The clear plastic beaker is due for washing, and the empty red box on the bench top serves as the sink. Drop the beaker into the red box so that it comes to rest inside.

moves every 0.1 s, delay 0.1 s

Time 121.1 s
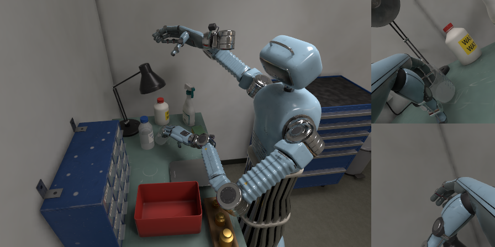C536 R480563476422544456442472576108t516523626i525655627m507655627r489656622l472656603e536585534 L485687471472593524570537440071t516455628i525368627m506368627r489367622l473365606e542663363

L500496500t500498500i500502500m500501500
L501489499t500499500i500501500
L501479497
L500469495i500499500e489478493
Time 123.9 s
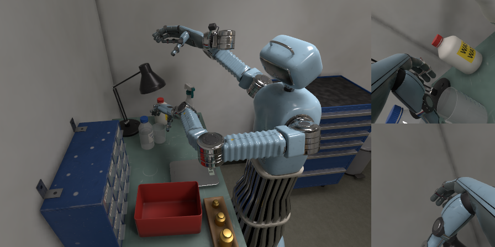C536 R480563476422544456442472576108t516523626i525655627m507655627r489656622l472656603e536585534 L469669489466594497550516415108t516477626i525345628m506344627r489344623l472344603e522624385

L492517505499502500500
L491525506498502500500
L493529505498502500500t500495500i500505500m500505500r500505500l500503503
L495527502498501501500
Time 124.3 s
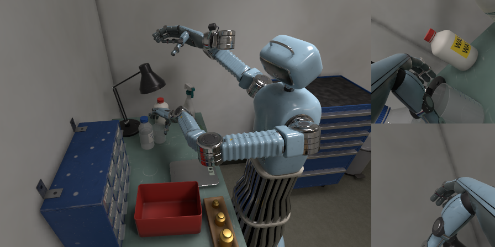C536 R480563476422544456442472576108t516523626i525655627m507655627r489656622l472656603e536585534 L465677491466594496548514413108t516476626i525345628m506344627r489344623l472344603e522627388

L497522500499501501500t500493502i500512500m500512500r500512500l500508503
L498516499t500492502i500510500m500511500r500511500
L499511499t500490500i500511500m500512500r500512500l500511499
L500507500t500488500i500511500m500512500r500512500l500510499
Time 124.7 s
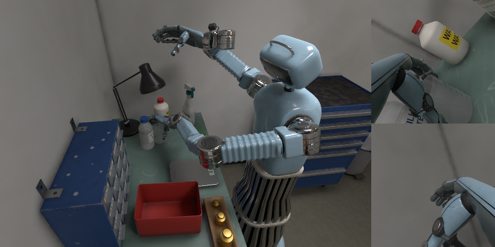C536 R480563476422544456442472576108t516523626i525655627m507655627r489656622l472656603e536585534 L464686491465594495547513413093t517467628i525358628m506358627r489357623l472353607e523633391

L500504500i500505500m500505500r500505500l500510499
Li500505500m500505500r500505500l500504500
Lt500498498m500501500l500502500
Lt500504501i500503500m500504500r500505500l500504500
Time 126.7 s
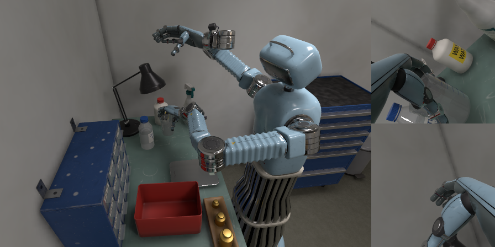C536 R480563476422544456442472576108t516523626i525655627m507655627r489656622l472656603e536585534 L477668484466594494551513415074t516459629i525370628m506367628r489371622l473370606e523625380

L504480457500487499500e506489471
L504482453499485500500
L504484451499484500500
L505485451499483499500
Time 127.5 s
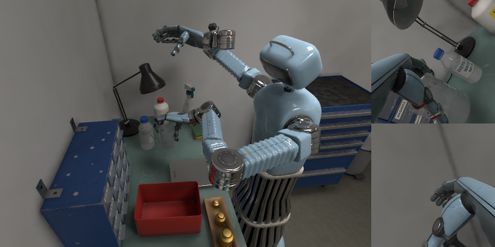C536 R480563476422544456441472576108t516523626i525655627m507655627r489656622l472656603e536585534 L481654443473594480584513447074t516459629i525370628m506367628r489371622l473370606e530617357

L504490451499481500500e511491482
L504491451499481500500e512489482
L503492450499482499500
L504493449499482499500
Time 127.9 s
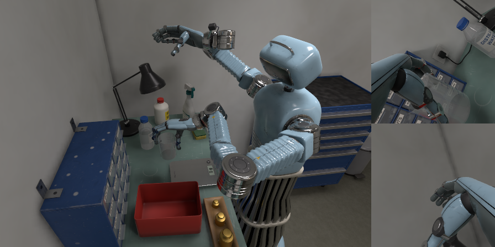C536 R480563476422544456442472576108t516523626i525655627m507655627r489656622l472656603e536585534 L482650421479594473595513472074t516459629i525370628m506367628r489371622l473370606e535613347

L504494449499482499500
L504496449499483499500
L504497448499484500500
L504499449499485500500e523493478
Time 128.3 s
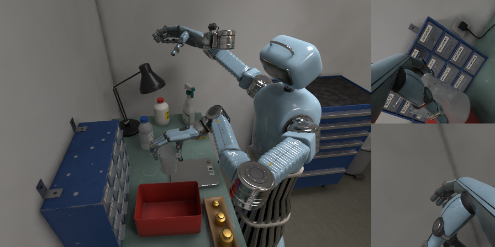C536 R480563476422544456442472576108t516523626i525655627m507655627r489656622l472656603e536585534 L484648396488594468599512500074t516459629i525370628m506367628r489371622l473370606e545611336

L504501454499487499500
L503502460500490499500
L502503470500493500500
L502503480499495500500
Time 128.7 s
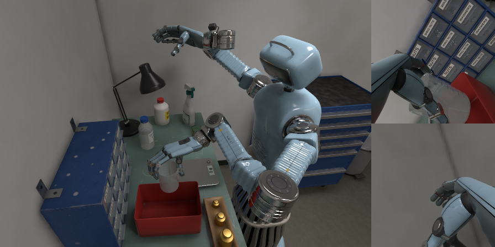C536 R480563476422544456442472576108t516523626i525655627m507655627r489656622l472656603e536585534 L485649379494594467598511514074t516459629i525370628m506367628r489371622l473370606e552609329

L501501490
hold
hold
hold
L497507497
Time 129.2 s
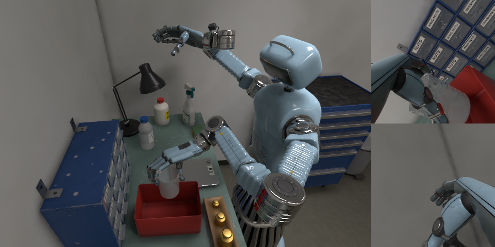C536 R480563476422544456442472576108t516523626i525655627m507655627r489656622l472656603e536585534 L485649376495594466598512517074t516459629i525370628m506367628r489371622l473370606e555610327

L493516494
L493526493500501500500
L494532494
L496535496500502501500e504516496
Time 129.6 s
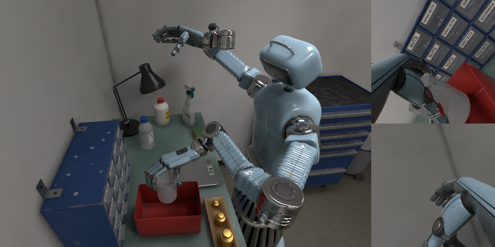C536 R480563476422544456442472576108t516523626i525655627m507655627r489656622l472656603e536585534 L483656374495594466598511516074t516459629i525370628m506367628r489371622l473370606e556613326

L498536497e502516499
L499535498501501500500
L500535499
L500532500500501500500
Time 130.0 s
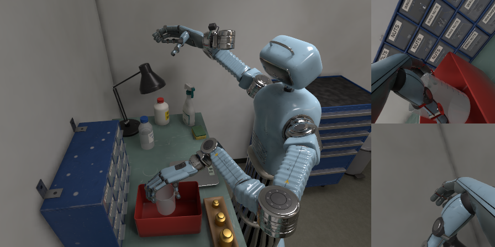C536 R480563476422544456442472576108t516523626i525655627m507655627r489656622l472656603e536585534 L482671372494594466598512514074t516459629i525370628m506367628r489371622l473370606e557621326

L500526500
L501518500
L501512500
L500506500
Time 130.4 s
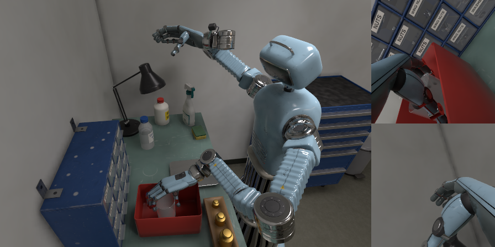C536 R480563476422544456442472576108t516523626i525655627m507655627r489656622l472656603e536585534 L481683372494594466598512513074t516459629i525370628m506367628r489371622l473370606e557628326

L500502500
hold
hold
L500498500t501492501i500506500m500505500r500502500
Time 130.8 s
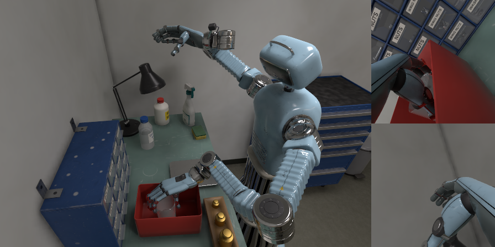C536 R480563476422544456442472576108t516523626i525655627m507655627r489656622l472656603e536585534 L481685372493594466598512514074t516459629i525370628m506367628r489371622l473370606e557629326

Lt500497500i500502500m500502500r500501500
L500497500t500501501i500499500m500499500r500499500l500499500
L501496500
L501492500t500497500i500497500m500497500r500497500l500496500
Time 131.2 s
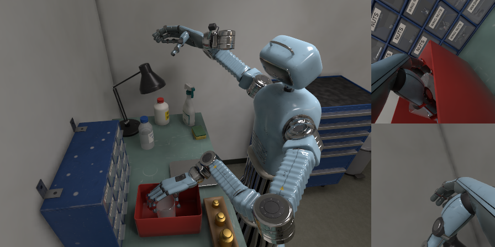C536 R480563476422544456442472576108t516523626i525655627m507655627r489656622l472656603e536585534 L481684372494594466598512514076t516460629i525369628m506366628r489370623l473370606e557629326

L500486500t500504499i500494500m500494500r500494500l500493500
L500477500t500511498i500478499m500479500r500476500l500479499e500482497
L501469500t500515497m500479499r500478500l499476494
L502461501t500514498i500487499m500487499l500486496
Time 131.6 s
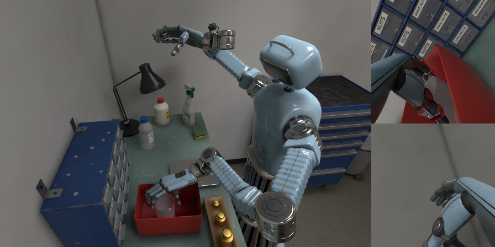C536 R480563476422544456442472576108t516523626i525655627m507655627r489656622l472656603e536585534 L481678372493594466598512513089t516464628i525359628m506357628r489360623l472357607e557625326

L503455501i500495500r500495499l500499499
L507453501i500498500l500501501
L510454501
Re500500500 L515459502t500500499e508474498
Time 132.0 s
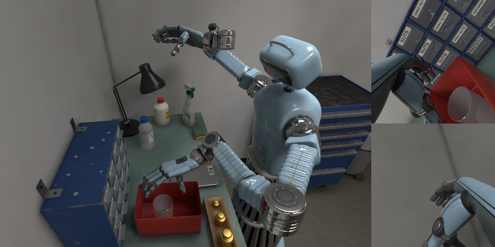C536 R480563476422544456442472576108t516523626i525655627m507655627r489656622l472656603e536585534 L483659372493594466598512513108t516477627i525345627m506344627r489344622l472345603e558615325

L518466503
L518477503
L516487502
L509494501t500502500
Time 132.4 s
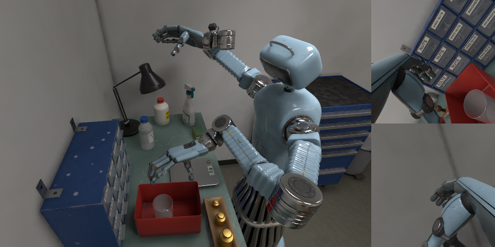C536 R480563476422544456442472576108t516523626i525655627m507655627r489656622l472656603e536585534 L490645373493594466598512513108t516475627i525345627m506344627r489344622l472344603e562606324

hold
hold
hold
hold
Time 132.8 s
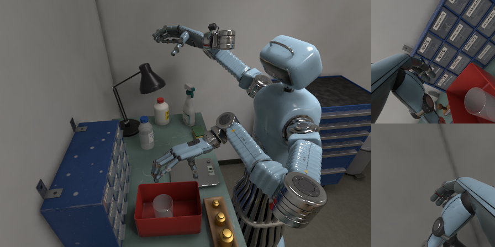C536 R480563476422544456442472576108t516523626i525655627m507655627r489656622l472656603e536585534 L493643373493594466598512513108t516477627i525345627m506344627r489344622l472344603e562605323

hold
hold
hold
hold
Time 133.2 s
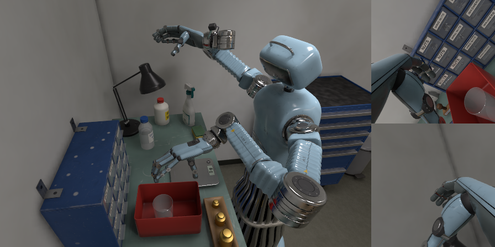C536 R480563476422544456442472576108t516523626i525655627m507655627r489656622l472656603e536585534 L493643373493594466598512514108t516477627i525345627m506344627r489344622l472344603e562605323

hold
hold
hold
hold
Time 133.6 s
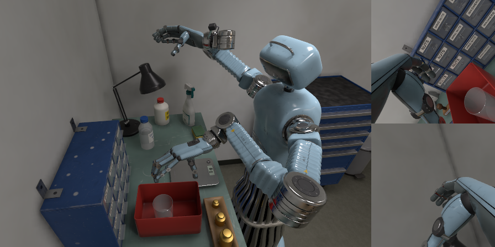C536 R480563476422544456442472576108t516523626i525655627m507655627r489656622l472656603e536585534 L493643373493594466598512514108t516477627i525345627m506344627r489344622l472344603e562605323

done
